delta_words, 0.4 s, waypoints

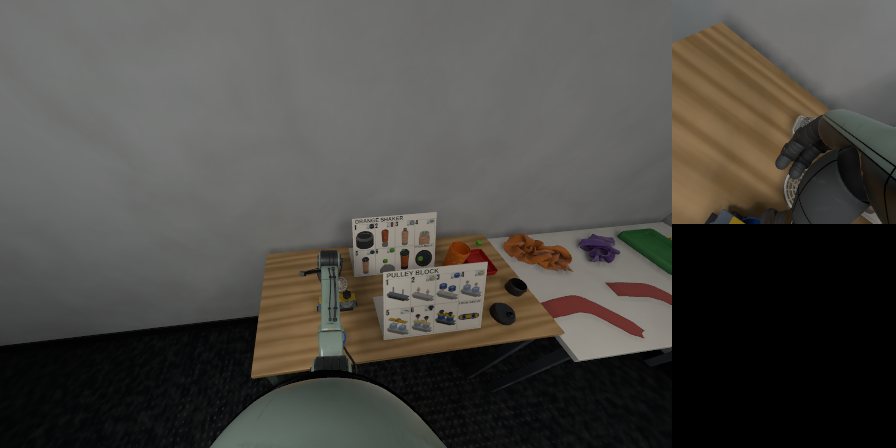R -50 874 533, 3 97 -24, -12 25 96, 49, tips 21 27 148, 31 95 150, 8 96 149, -14 48 79. Base. Head -5 43. Camera 976, 0 69 73, 100 0 0

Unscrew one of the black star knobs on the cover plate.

R left 18 up 16 near 5 cw 1 open 14t501486501i500501500m500500500r500500500 B500500500
